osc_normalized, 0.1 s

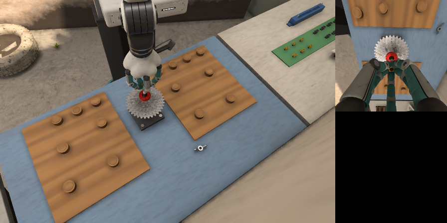R 451 -50 204, 0 0 -100, 78 -63 0, 12, tips 0 -13 146, 13 -4 147, 9 11 147, -8 12 146, -12 -4 147. Base. Camera 850 -138 770, -43 20 -88, 33 94 5

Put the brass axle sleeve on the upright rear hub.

[0.003, -0.003, -0.018, 0.000, 0.000, 0.000, 1.00, 0.000, 0.000, 0.000, 0.002, 0.006, -0.005, -0.008, 0.005, -0.005, 0.000, 0.000, 0.000, 0.000, 0.000, 0.000, 0.000, 0.000, 0.000]
